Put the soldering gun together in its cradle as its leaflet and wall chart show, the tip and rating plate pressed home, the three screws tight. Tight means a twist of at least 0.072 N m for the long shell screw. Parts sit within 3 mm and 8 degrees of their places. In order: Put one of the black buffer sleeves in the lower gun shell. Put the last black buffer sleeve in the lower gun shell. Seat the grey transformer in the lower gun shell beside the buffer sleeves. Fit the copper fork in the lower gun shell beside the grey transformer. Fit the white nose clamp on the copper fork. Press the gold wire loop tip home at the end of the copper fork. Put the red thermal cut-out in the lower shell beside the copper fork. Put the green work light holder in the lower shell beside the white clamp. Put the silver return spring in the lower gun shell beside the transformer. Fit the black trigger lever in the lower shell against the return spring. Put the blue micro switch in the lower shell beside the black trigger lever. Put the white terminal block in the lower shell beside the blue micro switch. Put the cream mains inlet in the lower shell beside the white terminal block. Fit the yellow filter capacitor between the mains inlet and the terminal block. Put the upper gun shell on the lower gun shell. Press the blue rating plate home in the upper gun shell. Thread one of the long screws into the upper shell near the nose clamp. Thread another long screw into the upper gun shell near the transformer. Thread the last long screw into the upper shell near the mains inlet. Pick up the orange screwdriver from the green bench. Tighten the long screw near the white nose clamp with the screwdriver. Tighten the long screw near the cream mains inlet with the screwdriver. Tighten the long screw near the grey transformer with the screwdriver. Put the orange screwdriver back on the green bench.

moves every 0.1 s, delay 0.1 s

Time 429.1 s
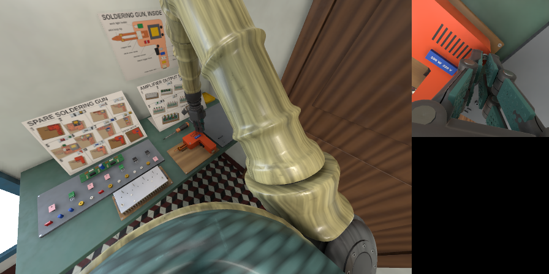C548 R488646401512599494544500590008e487491335 E473547

hold
hold
R501504498499500499514
R501504498499500499506
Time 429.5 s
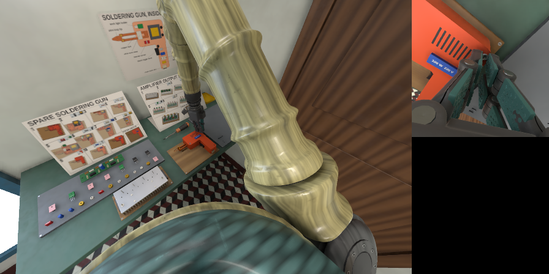C548 R488646401512599494545500589008e486491335 E473547

hold
hold
hold
hold
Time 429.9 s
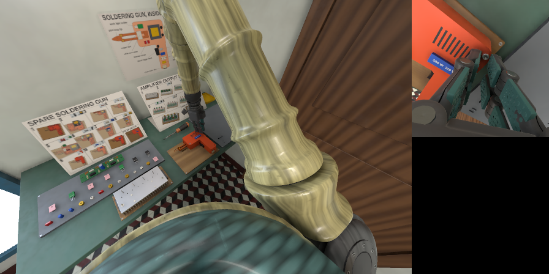C548 R488646400512599493545500589013e486491335 E473547

hold
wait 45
R501497499
R501489499
R501477500
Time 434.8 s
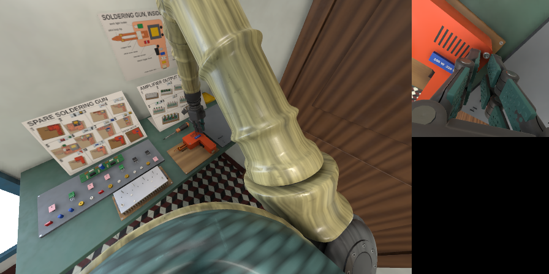C548 R488644400512599493545501589014e486490333 E473547

R500468500
R500467500
R499471501
R499479501
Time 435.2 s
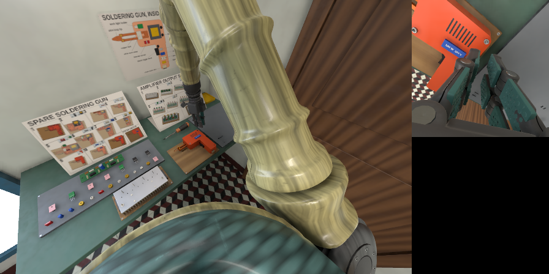C548 R488631400513599493545501589014e487483326 E473547

R500486500e505493494
R500493500
R500498500
hold
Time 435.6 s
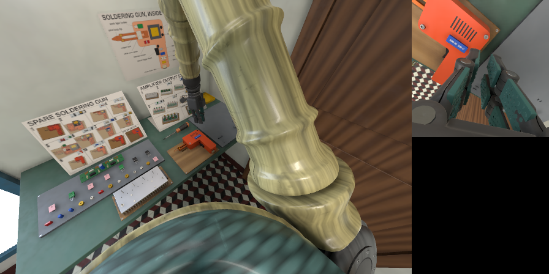C548 R488627400513599493545501589014e489481324 E473547

hold
hold
hold
R500500500500499500500
R500501499499498500500
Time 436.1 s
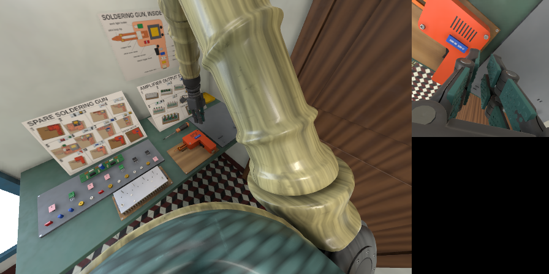C548 R488627400513599493545501589014e489481324 E473547

R500501498499496500500
R500501498499495500500
R499501498498494501500
R499502498498493501500e503501503
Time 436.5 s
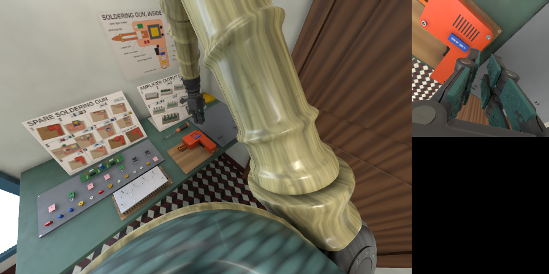C548 R488628399513599491538503592014e491480325 E473547

R500503498498491501500
R500502497497490501500
R500502496497489501500e503500504
R500503496497488501500e502501503
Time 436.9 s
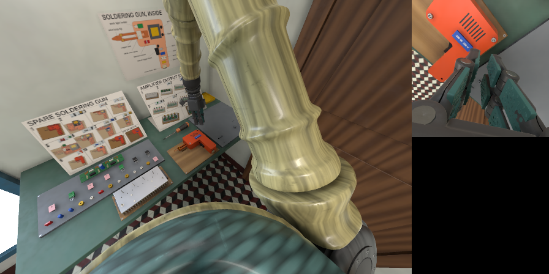C548 R488629398513599490524507597014e492481327 E473547

R499503495496486501500e505501504
R499503495496485502500e507501505
R500503496495484502500e507501506
R500504495495483502500e507501507
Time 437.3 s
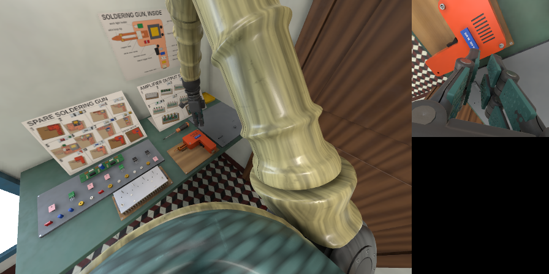C548 R488630396513598486501514599014e494481329 E473547

R499504495495482502500e508501507
R499504495495481503500e509501507
R499503494495480503500e509501507
R500503494494479503500e510501508
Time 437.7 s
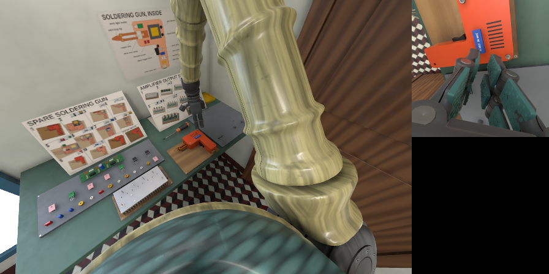C548 R488632394514598483472520594014e498481332 E473547

R499504494494478504500e511502508
R499504494494477504500e511502508
R499503494494477505500e511501508
R499503494494476505500e511502509
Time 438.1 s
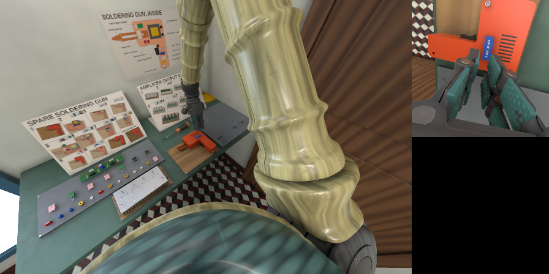C548 R487634392515597479440525576014e503482335 E473547

R500504495493475505500e512503509
R499503495493474506500e513503509
R499503495493473506500e513502509
R499502494493473506500e513502509
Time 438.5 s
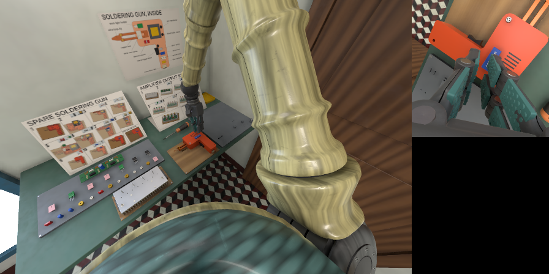C548 R487635389516596475414525544014e508483339 E473547

R499502495493472507500e514502509
R499502496493472508500e514503508
R499502495493471508500e515503508
R499502495493470508500e515503509
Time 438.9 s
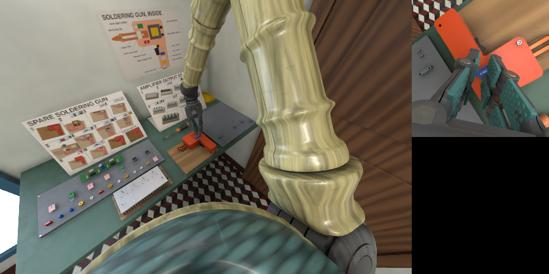C548 R487636387516595473401517500014e514484343 E473547

R499501496493470508500e515503509
R499501497493470508500e515504509
R500501497494470509500e516504508
R499501497494470509500e516504508
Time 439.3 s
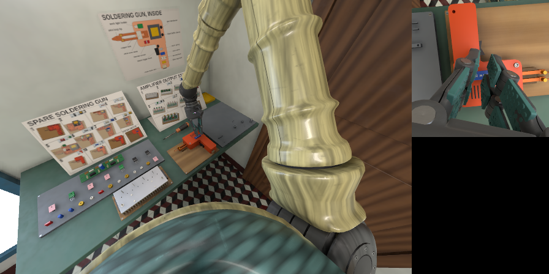C548 R487637386518594471411502454014e521486347 E473547

R499500497493469509500e515505508
R499500498493469509500e515505508
R499500499494469510500e516505508
R499500499494469510500e517505508
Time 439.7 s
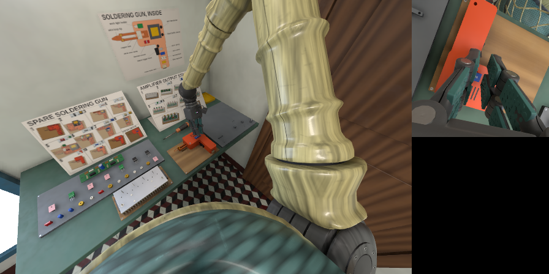C548 R486637385518594470443485419014e528488350 E473547

R500499500494469509500e516506508
R499499500494469509500e516506507
R499499500494469510500e516506507
R499499501494469510500
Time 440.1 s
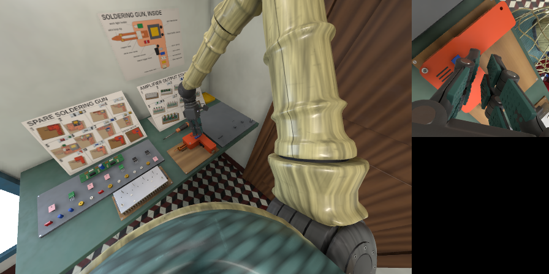C548 R486637385519594471490472404014e535490354 E473547

R500498502495470509500e516506507
R500498502495470509500e514505505
R499498502495470509500e515505505
R499498502495470509500e516506506
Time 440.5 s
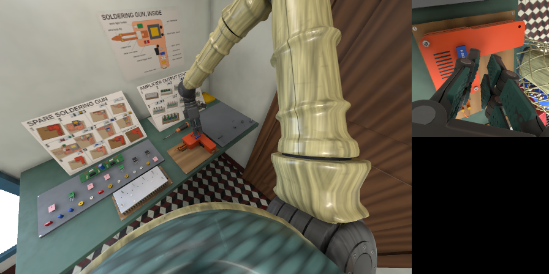C548 R486636386519594472537467413014e542493357 E473547

R500498503496471509500
R500497504496472509500e516506505
R500497504496472508500e513506504
R499497504497472507500e514506504
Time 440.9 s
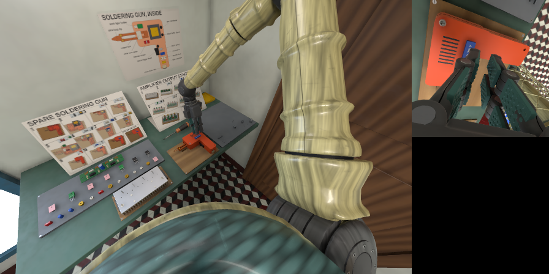C548 R486635388518595475575470441014e549496359 E473547

R500497504497472507500e515507504
R501497505497473507500e515506504
R501497505497474507500e514506503
R500497505497475507500e514506503
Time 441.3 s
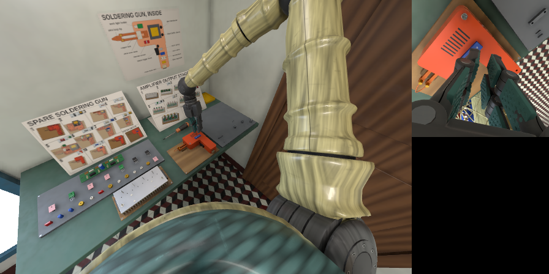C548 R486634390518596478595477478014e555499361 E473547

R500496504498475506500
R500496505498476506500
R500497505498477505500
R501497506498478505500
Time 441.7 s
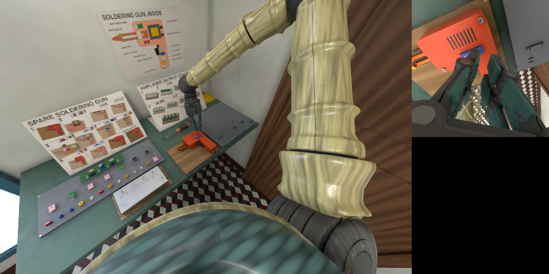C548 R486632392517597481598486515014e561502362 E473547

R501496506499479505500e511504501
R501496505499480504500
R500496504499481504500
R500496505499481504500
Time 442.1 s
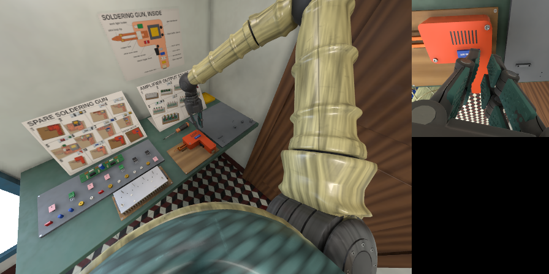C548 R487631395516598485589493545014e566504363 E473547

R501496505500482503500
R501497505500484503500
R500497504500485503500
R501497505500485502500
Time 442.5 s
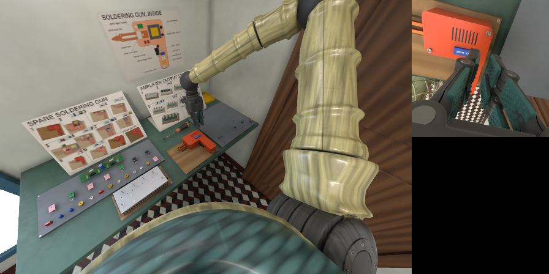C548 R487629397514598488575497566014e570506363 E473547

R501497504499486502500
R501497504500488502500
R501498504500489502500
R500497503500490501500
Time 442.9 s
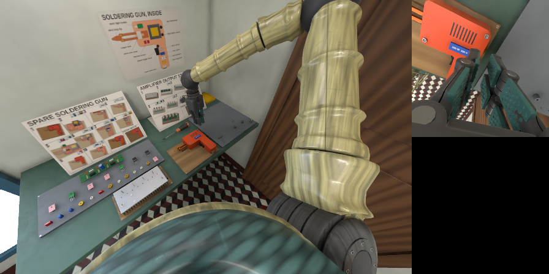C548 R488628399513599490560500580014e573508364 E473547

R500498502500491501500
R500498502500492501500
R501498502500494501500
R501498502500495501500
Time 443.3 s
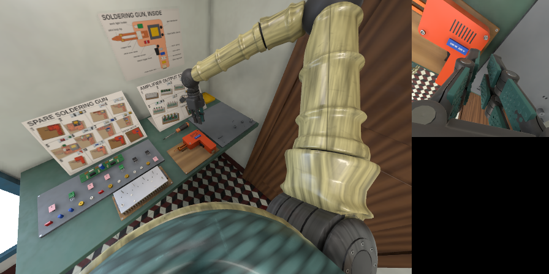C548 R488627400513599492550500586014e575509364 E473547

R500499501500496500500
R500499500500497500500
R500499500500498500500
hold
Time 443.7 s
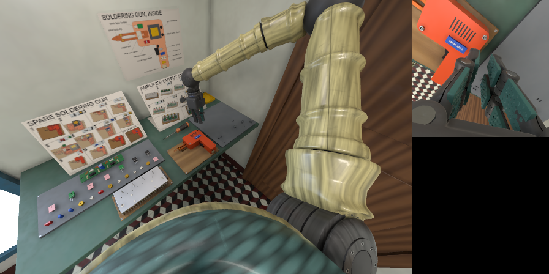C548 R488627401513599493546501589014e576509364 E473547

hold
R499500500
hold
hold
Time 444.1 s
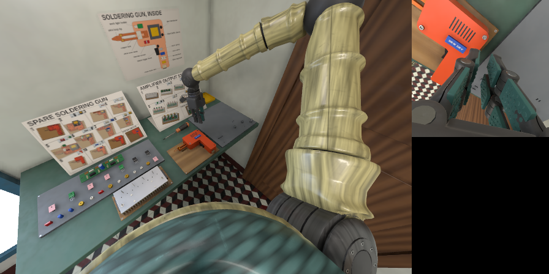C548 R488627401513599493546501589014e575509364 E473547

R508496502500501500505
R518492505500504500500
R532493508500507500500
R544496512501510500500e539506489
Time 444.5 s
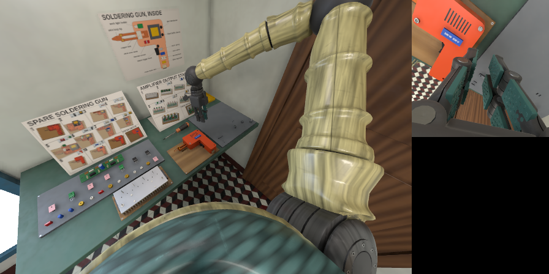C548 R496625403513599492551501586019e583508361 E473547

R550499514501511500500
R552499514500511500500
R552499514500512500500
R552499514500512499500
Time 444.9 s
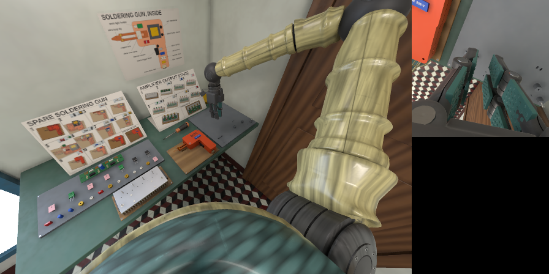C548 R519624409510599490565501576019e601512355 E473547

R552500515500512499500e536512485
R552500515500512499500e536514485
R553500515500512499500e534513484
R552499515500512499500e530512484
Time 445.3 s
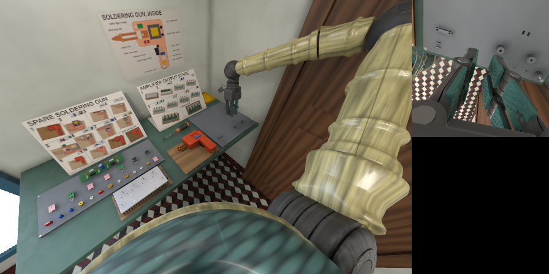C548 R542625416508599488578501563019e617518348 E473547

R551499515501512499500e528513484
R551499515501511499500e526513484
R552501515500511499500e524514485
R551505515500511499500e521515488
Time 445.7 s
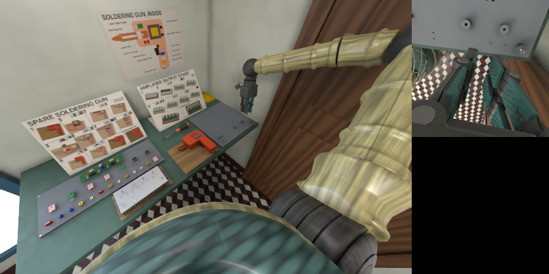C548 R565625423506599487588501548019e630525341 E473547

R545516513500510499500e516516493
R535527511500508499500e510517499
R520535506500505499500
R507534502501502499500
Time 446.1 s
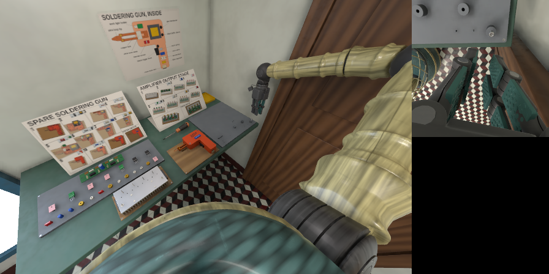C548 R580636427504599486593501537019e635533340 E473547

R500526500
R498515499
R498506499
hold
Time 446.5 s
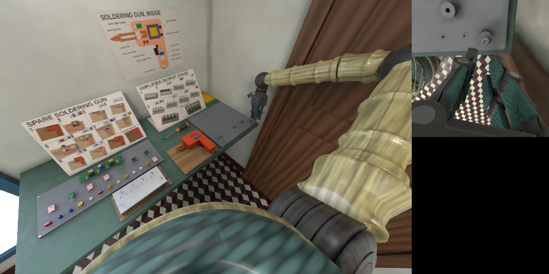C548 R579645427505599487593500537019e632534342 E473547

hold
hold
hold
hold
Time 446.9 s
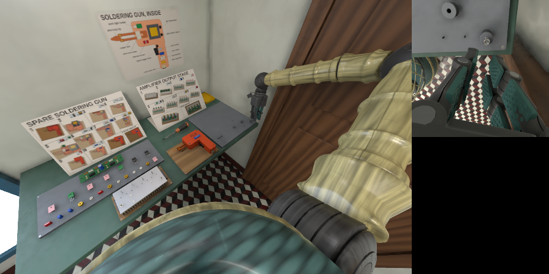C548 R580644427505599487593500537019e633534342 E473547

hold
hold
hold
hold
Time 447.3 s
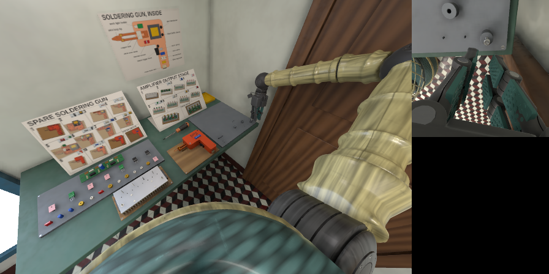C548 R580645427505599487593500537019e634534342 E473547

R497502503
R495505507
R495508507
R497508503
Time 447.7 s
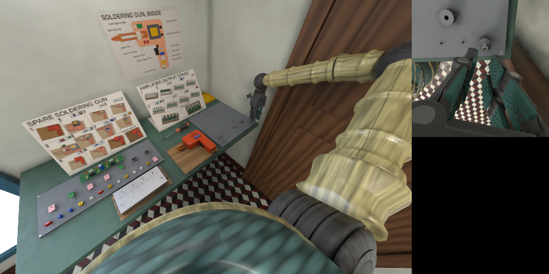C548 R579647429505599487593500537019e630534345 E473547

R498508500500500500500
R499507500e499506504
R500504500
R501502499
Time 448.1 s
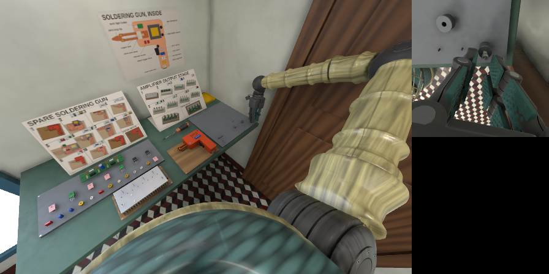C548 R579650430505599486593500537019e630536347 E473547

hold
hold
R498499500500500499488
hold
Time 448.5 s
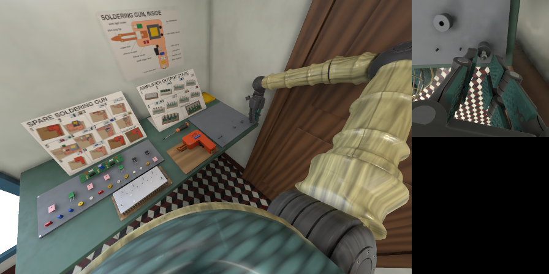C548 R579651430505599487593500537019e629536346 E473547

R499499499
hold
R500499499
R500500500500500501497
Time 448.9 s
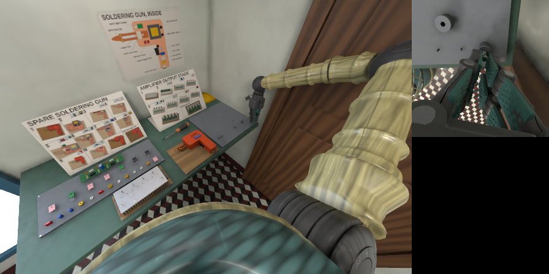C548 R579650430506599487593500537008e630536347 E473547

hold
hold
hold
hold
hold
